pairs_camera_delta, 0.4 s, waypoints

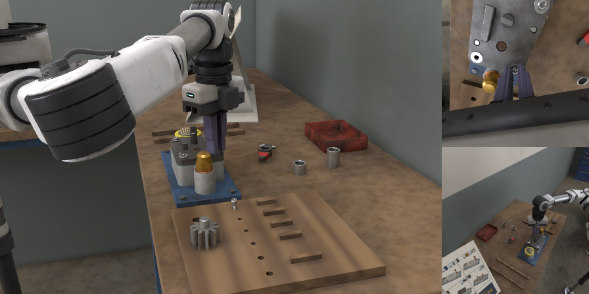R -9 -3 856, 3 93 36, 69 -28 66, 10. Base. Camera 383, -3 -93 -36

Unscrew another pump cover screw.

position x=+0 y=+1 z=+0 rotation rx=-1.6 ry=-46.7 rz=-18.0 grip=-10 | base forward=+0 left=+0 turn_left=+0.0
